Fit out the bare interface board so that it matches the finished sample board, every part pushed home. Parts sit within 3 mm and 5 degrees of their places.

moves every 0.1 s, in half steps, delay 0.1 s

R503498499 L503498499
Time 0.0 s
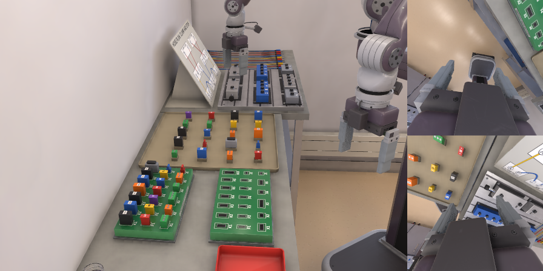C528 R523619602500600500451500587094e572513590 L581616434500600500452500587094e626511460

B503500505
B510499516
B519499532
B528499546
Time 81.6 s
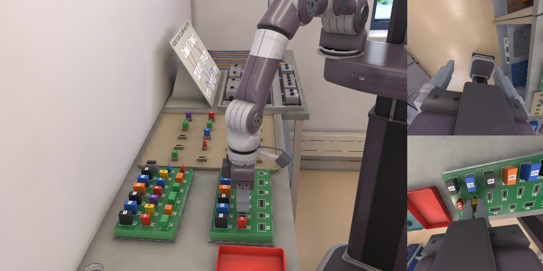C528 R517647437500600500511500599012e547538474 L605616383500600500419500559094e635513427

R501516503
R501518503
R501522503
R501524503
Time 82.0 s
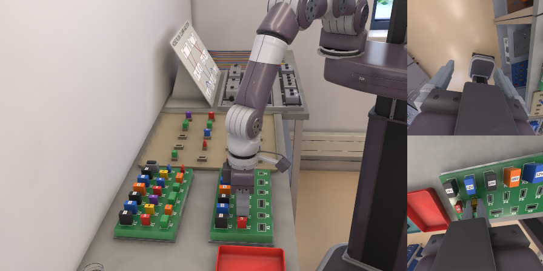C528 R517651437500600500512500599012e546541473 L605616383500600500419500559094e635513427

R501520503
hold
R501508503
R501502503
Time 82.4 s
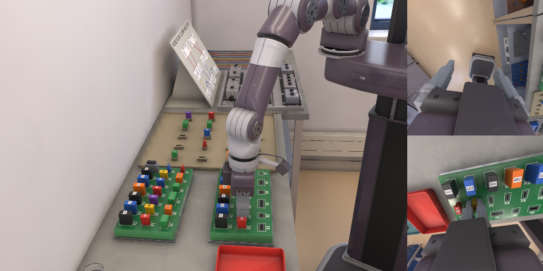C528 R517652437499600500512500599012e546543473 L605616383500600500419500559094e635513426

hold
hold
hold
R501498503
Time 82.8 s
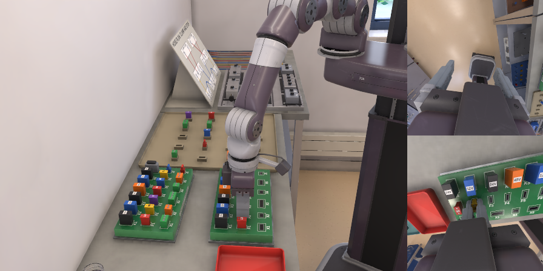C528 R517652437500600500512500599012e546542473 L605616383500600500419500559094e635513427

hold
hold
hold
R501498503500500500515
hold
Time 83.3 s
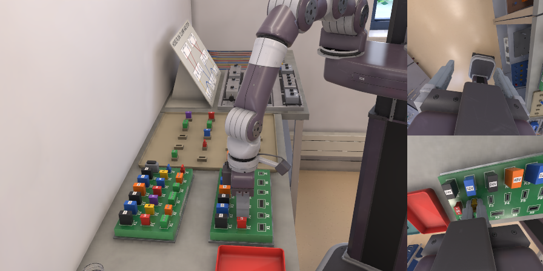C528 R517652437500600500511500599012e546542473 L605616383500600500419500559094e635513427

hold
hold
R502490501
R502468501
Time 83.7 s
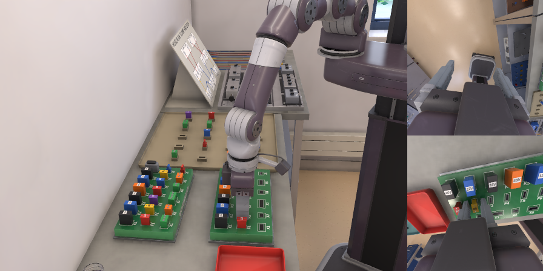C528 R517652437500600500512500599027e546542473 L605616383500600500419500559094e635513427

R501452513
R494454548
R486466579
R479484600
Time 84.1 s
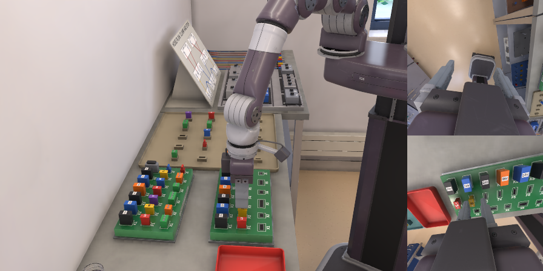C528 R516644441500600500512500599027e546534476 L605616383500600500419500559094e635513427

R474496611
R475500614
R476500612
R477498615
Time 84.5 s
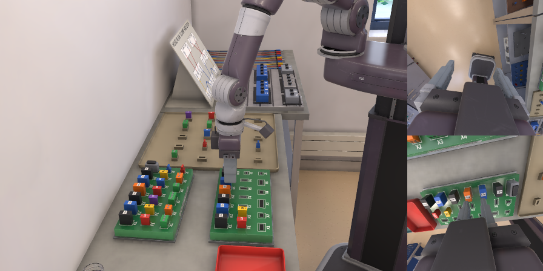C528 R510642463500600499511501599027e540526488 L605616383500600500419500559094e635513427

R477496615
R475496614
R477498615
R477498615
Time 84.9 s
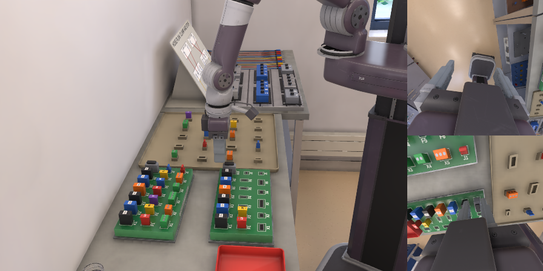C528 R504642488500600499512501599027e533522503 L605616383500600500419500559094e635513427

R477498615
R475500614
R473500613
R474500611
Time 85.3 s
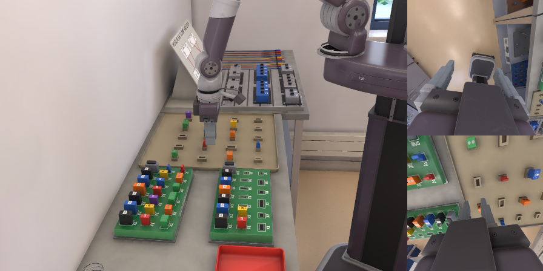C528 R498642512500600499511501599027e528521519 L604616383500600500419500559094e635513427

R476498612
R478496613
R478498613
R479502611
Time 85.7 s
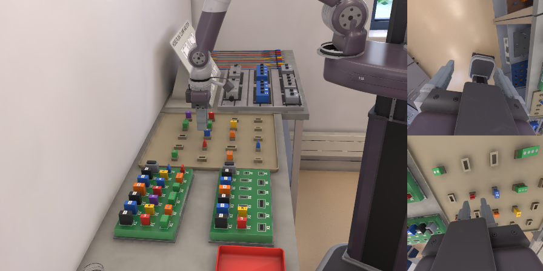C528 R492642536500600499511501599027e526523536 L604616383500600500419500559094e635513427

R477502610
R475500609
R473500613
R473504613
